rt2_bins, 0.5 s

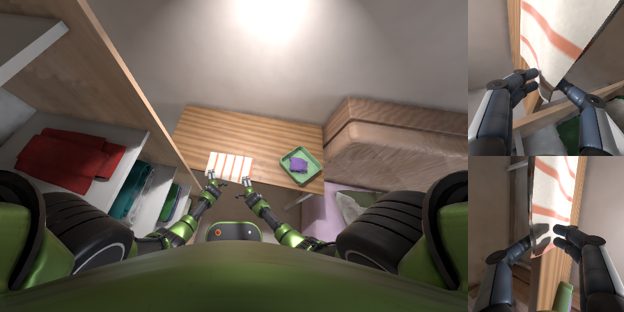R 427 -72 791, 87 16 -46, 45 8 89, 23, tips 0 -21 145, 12 19 147, -12 19 147. L 473 141 788, 87 16 -46, -45 -8 -89, 24, tips 0 22 146, 12 -20 147, -12 -19 147. Base. Head 0 63. Camera 95 0 1792, 45 0 -89, 0 -100 0

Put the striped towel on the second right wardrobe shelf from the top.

0 128 128 129 128 128 128 237 128 132 128 128 124 128 128 124 128 129 129 130 128 128 128 255 128 117 123 128 137 125 128 137 125 128 128 128 128 128
